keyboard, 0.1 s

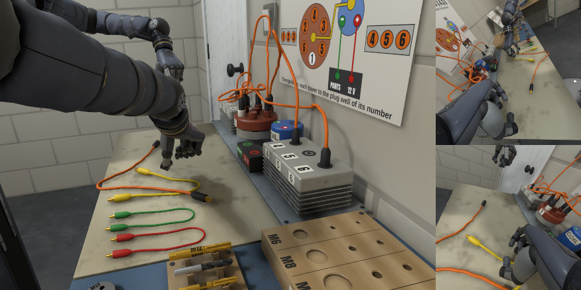R -119 279 598, -23 96 13, 36 -4 93, 12, tips 17 28 107, 18 66 107, 6 43 74, -10 40 66, -21 39 59. L -184 179 946, -15 98 -9, -53 0 85, 15, tips 17 -26 106, 17 -69 107, 6 -43 74, -10 -40 66, -21 -39 60. Base. Camera 321, -2 37 93, 100 6 0

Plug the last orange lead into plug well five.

R> a8 r1 w15 e5 j1 L> x1
